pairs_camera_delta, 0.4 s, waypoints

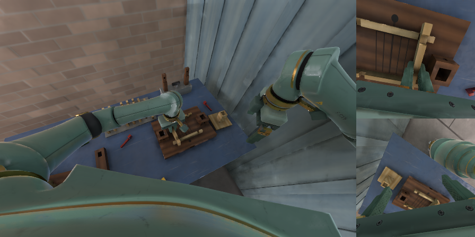R 251 22 406, 0 54 84, -34 79 -51, 110. L -28 55 606, 0 55 84, -91 35 -23, 11. Base. Camera 614, 0 -55 -84

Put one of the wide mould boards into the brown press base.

R: position x=+0 y=+0 z=+0 | L: position x=+0 y=+6 z=+8 rotation rx=-0.1 ry=+0.0 rz=-0.1 grip=-11 | base forward=+0 left=+0 turn_left=+0.0
